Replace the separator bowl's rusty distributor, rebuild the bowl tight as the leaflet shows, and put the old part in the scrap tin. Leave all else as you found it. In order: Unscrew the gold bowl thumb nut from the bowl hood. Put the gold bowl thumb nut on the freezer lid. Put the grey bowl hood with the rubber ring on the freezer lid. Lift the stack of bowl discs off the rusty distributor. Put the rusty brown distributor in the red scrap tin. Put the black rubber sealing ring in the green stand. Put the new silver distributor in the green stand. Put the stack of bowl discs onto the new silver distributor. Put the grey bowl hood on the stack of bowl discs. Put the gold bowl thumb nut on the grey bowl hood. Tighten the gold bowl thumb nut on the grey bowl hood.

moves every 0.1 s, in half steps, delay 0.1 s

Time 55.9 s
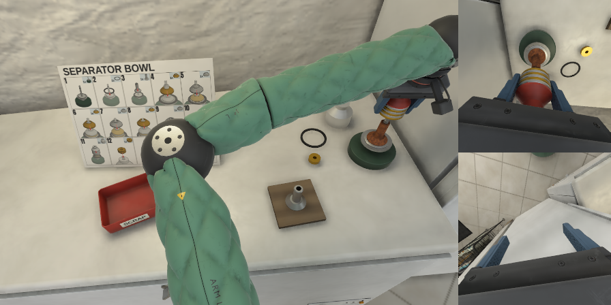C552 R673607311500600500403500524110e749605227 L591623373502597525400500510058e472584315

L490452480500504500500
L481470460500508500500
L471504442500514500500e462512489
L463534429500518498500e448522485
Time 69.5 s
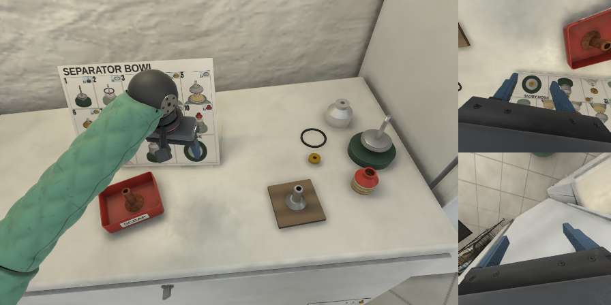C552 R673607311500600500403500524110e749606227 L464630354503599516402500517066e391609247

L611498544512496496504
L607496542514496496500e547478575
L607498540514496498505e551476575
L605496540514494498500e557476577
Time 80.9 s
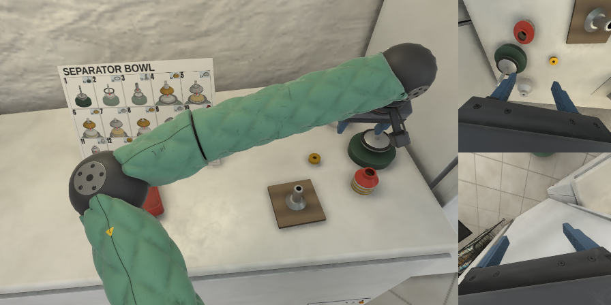C552 R673607311500600500403500524110e749606227 L562622354504596527401500514064e439590300

L407510437476508504492
L407512437476508506500e439522457
L413516439478508506495e445518457
L425530447480508506500e451522461
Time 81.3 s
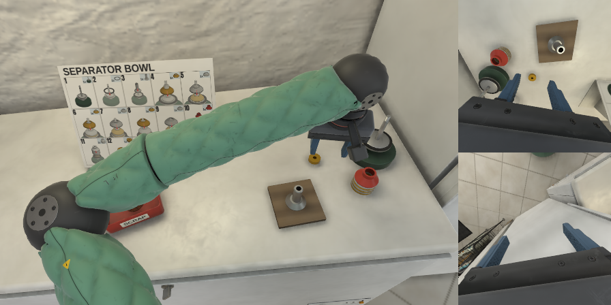C552 R673607311500600500403500524110e749605227 L544624343502599512402500519056e427593292

L439550457484506504500
L462556473490504502500
L482548488494502502500
L496526494
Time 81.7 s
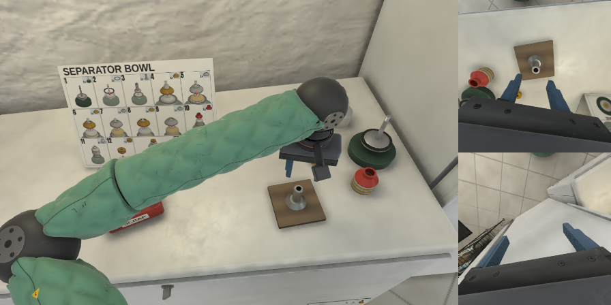C552 R673606311500600500403500524110e749605227 L531633334501600501403500524051e417599283

L500508496
hold
hold
hold
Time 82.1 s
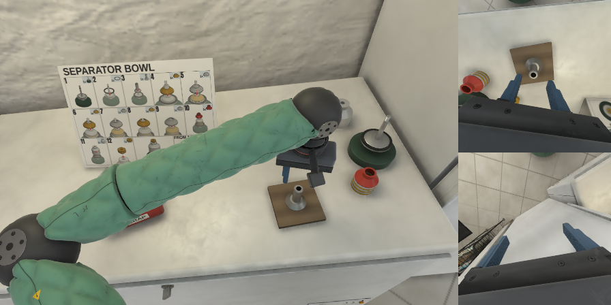C552 R673607311500600500403500524110e749605227 L530637334500600500403500524051e416600283

hold
L504498498
hold
L504496498
hold
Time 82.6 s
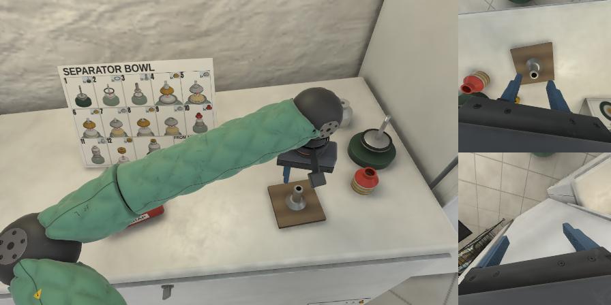C552 R673607311500600500403500524110e749605227 L531637334500600500403500524051e417600283

hold
hold
L500520496
L500544494
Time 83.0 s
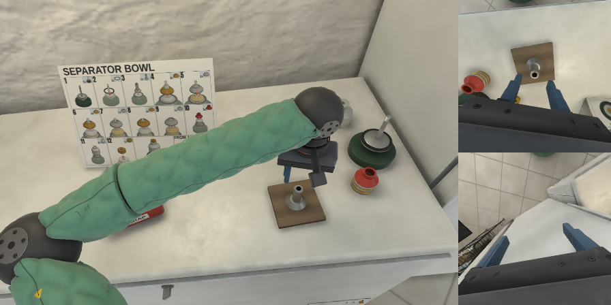C552 R673607311500600500403500524110e749605227 L531639334500600500403500524051e417601283

L500552494
L500546496
L500532498
L500518498
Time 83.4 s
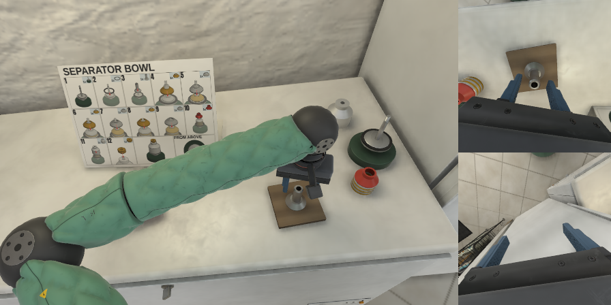C552 R673607311500600500403500524110e749605227 L531649333500600500403500524051e416605283

L500506498e506498506
hold
hold
L500498498500500500460
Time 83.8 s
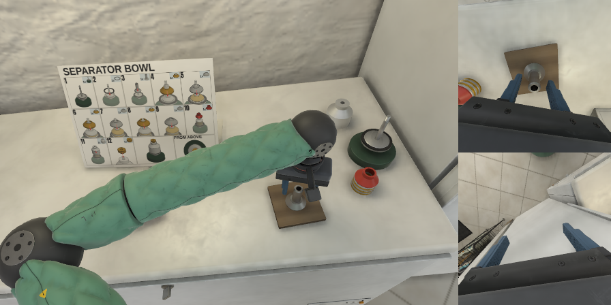C552 R673606311500600500403500524110e749605227 L531650333500600500403500524051e416604283

L500498498500500500460
L500498498500500500460
L500498496500500500475
L500494496
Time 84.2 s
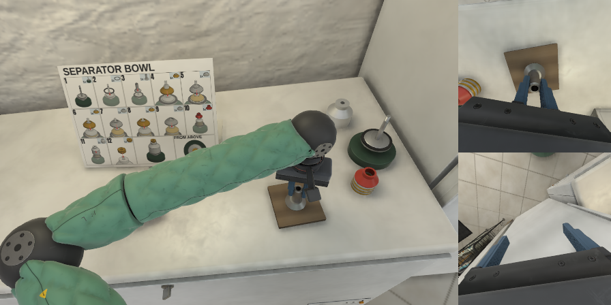C552 R673607311500600500403500524110e749605227 L531650333500600500403500524021e415604283

L500478498
L502462498
L502454498
L502458498
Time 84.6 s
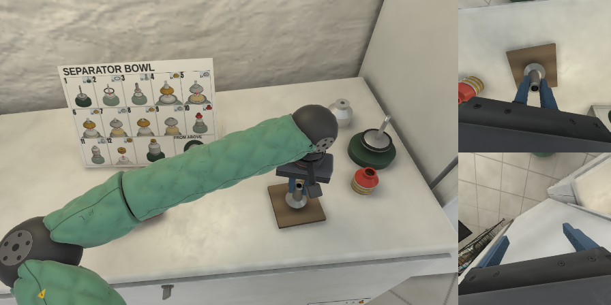C552 R673607311500600500403500524110e749605227 L531645333500600500403500524021e416603283

L500472498
hold
hold
hold
L506470500
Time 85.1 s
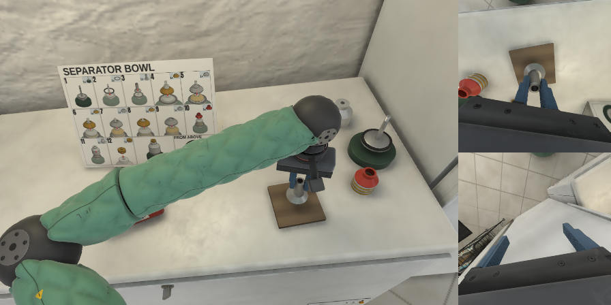C552 R673607311500600500403500524110e749605227 L531641333500600500403500524021e416602283

L514440506
L534422519e543468537
L554424533e563460551
L573436545e581462563
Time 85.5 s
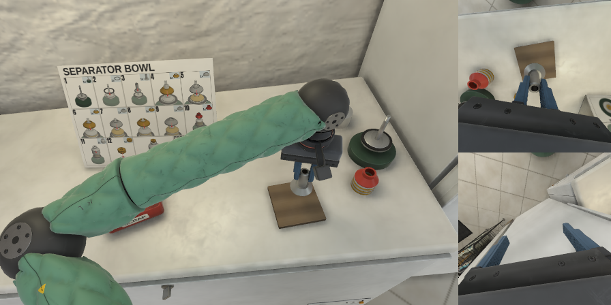C552 R673606311500600500403500524110e749605227 L536630336500600500403500524021e423595289

L581448551e589468565
L583454551e589472561
L585452551e595472559
L583452551e597472555
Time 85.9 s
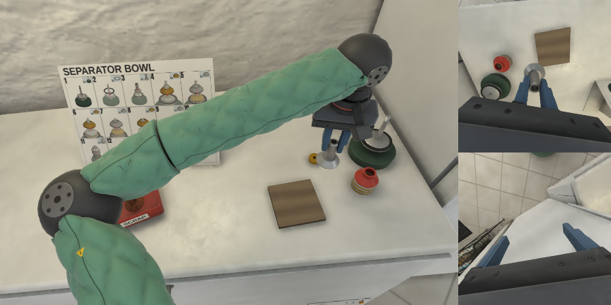C552 R673607311500600500403500524110e749605227 L551620346500600499403500524021e436590298

L583454551e599476551
L581456551e599476545
L581456553
L581456553
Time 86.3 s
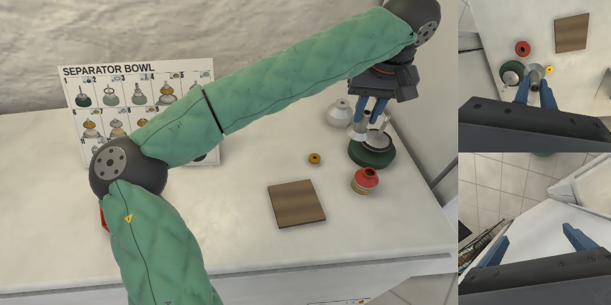C552 R673607311500600500403500524110e749605227 L571610359500600499403500524021e461581310

L579464549
L571488545
L555516537e574508525
L532540522e544520519
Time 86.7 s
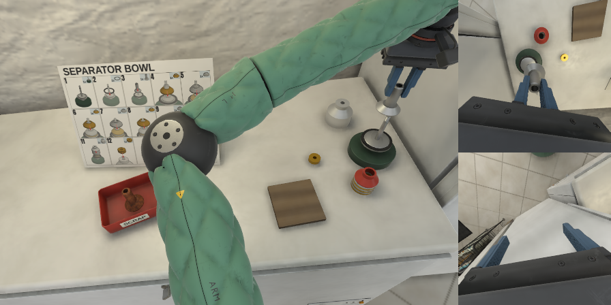C552 R673607311500600500403500524110e749605227 L586605369500600499403500524021e476579314

L514550510e524528514
L502548504e512532512
L498536500e510526510
L498534498e506524508
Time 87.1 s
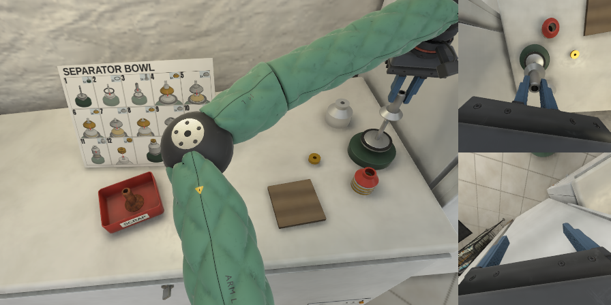C552 R673607311500600500403500524110e749605227 L591615372500600500403500524021e480583316

L498538496
L498554498
L500566498
L498570498
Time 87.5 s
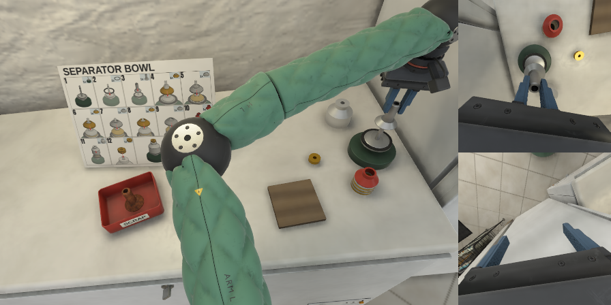C552 R673607311500600500403500524110e749605227 L591624372499600500403499524021e479587317

L498558498e506530508
L500540498
L500520498
L500508498
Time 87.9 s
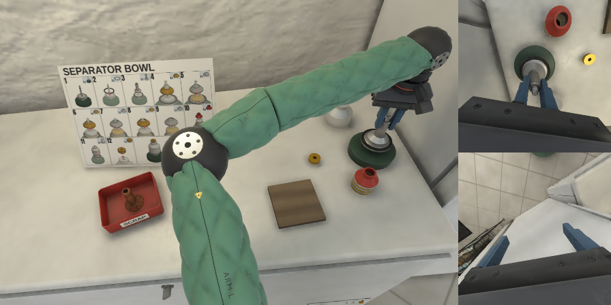C552 R673607311500600500403500524110e749605227 L591637372500600500403500524021e477592318

hold
hold
L500502498500500500529
hold
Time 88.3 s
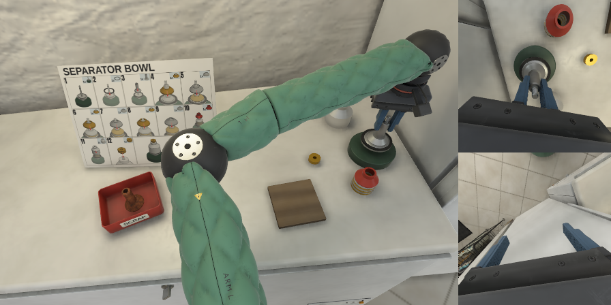C552 R673607311500600500403500524110e749605227 L591638372500600500403500524021e477593318

hold
hold
hold
hold
